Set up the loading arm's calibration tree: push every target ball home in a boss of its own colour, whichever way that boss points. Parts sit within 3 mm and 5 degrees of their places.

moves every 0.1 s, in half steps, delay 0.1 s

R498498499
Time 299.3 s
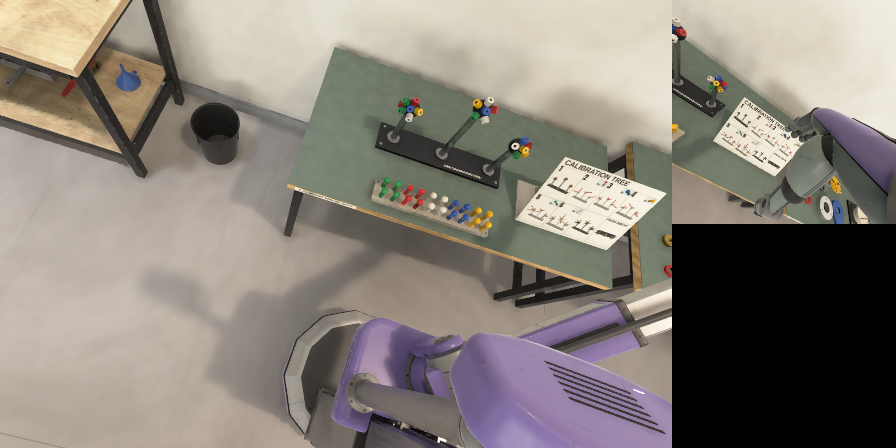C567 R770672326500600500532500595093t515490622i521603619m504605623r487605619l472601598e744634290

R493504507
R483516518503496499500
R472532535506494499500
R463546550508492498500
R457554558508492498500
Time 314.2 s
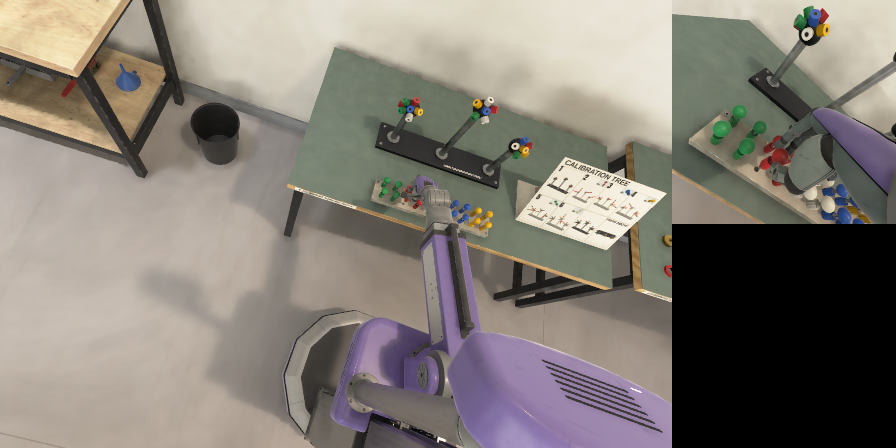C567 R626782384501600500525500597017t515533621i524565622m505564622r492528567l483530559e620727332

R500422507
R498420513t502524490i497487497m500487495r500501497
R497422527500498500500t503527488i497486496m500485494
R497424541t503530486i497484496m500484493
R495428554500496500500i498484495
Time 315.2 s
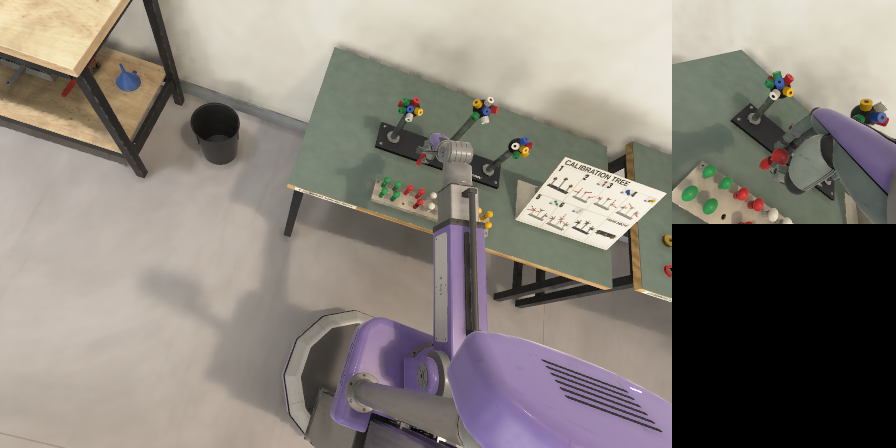C567 R623746405500600500521500598016t515533622i524564622m506564623r492529564l483531556e619698352

R494448560
R496458550502498501500
R499468535502498501500
R499478523
R499488509
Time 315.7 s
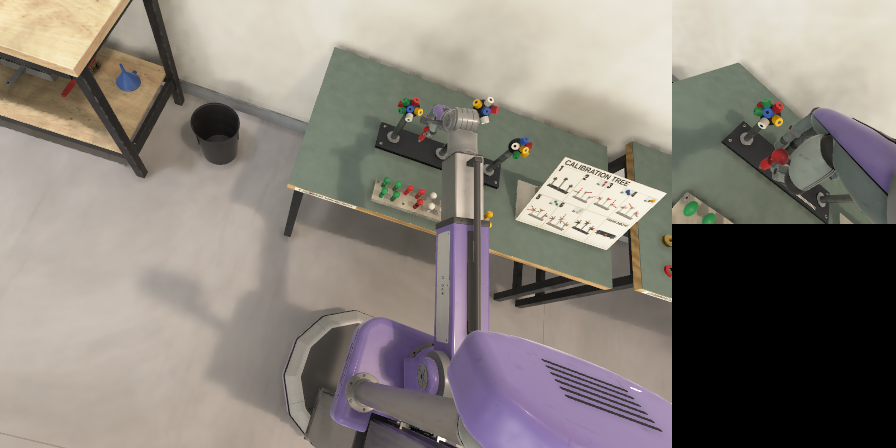C567 R621734420500600499519501598016t515533622i524564622m506564623r492529564l483531556e619687367

hold
hold
hold
R502492508
R501486517500498500500
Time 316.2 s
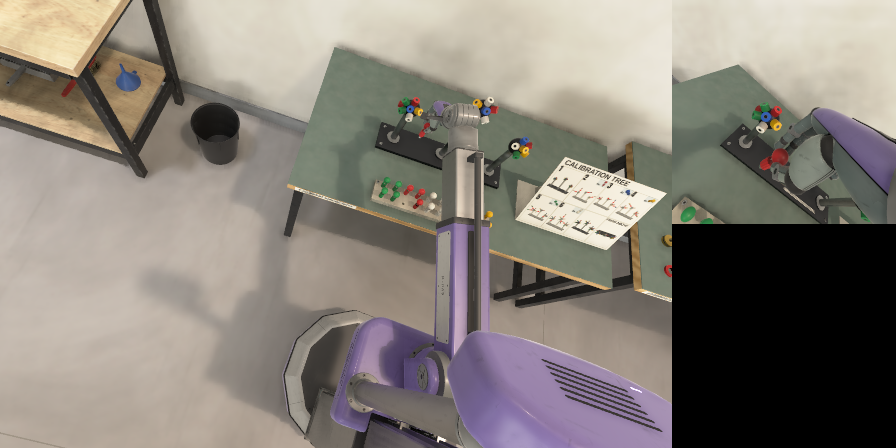C567 R621733421500600500519500598016t515533622i524564622m506564623r492529564l483531556e618686368

R499480531500496500500
R500474540500496500500
R500466555499496502500
R499460564499496502500
R500460569500496500500
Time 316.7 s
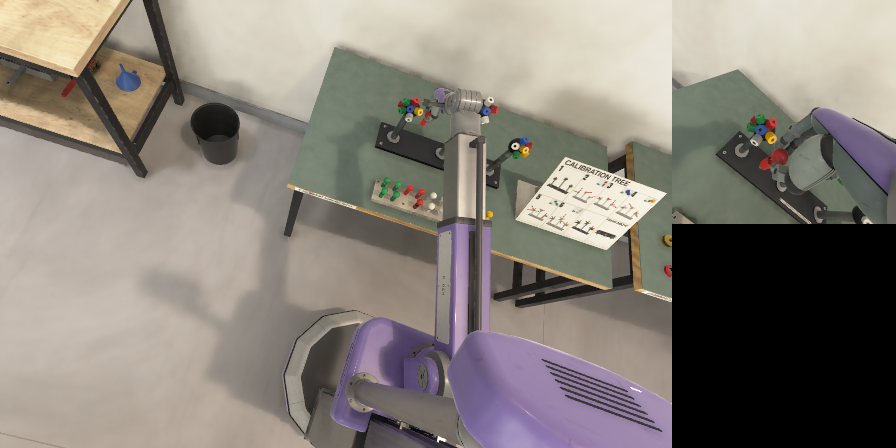C567 R620728431500600499516501599016t515533622i524564622m506564623r492529564l483531556e619682378

R497464570500494500500t505530485
R498476568
R500490565501496503500
R501506553
R503516543
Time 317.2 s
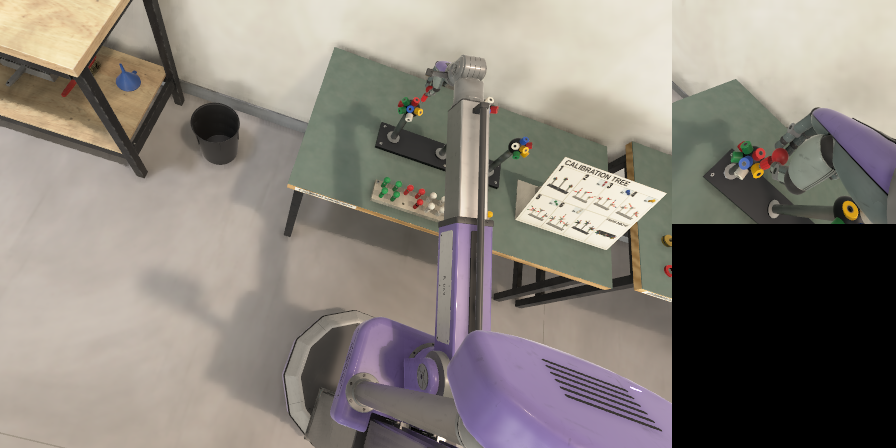C567 R620721449499600497512503599016t515533621i524564623m506564623r492529564l483531556e619675397

R503518528
R502514518
R500506507
R500500500
hold
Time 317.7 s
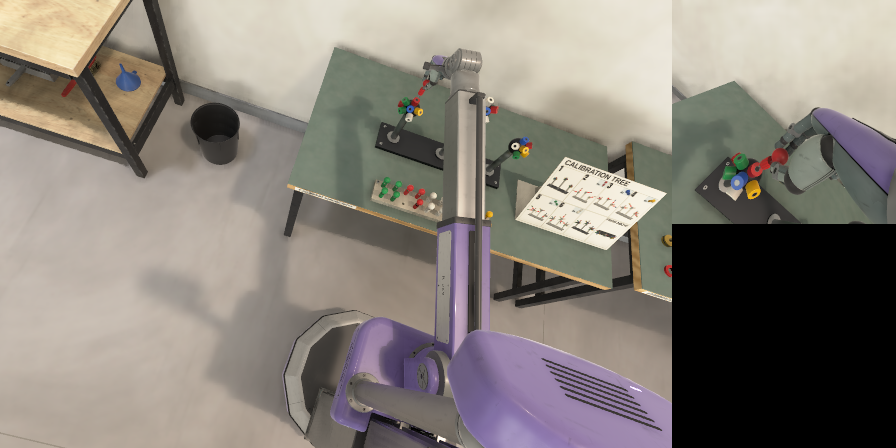C567 R620725457499600498511502599016t516533621i524565623m506564623r492529564l483531556e620678405

hold
hold
R502502494501500498500
R503508492
R502510494503500499500
R502510494
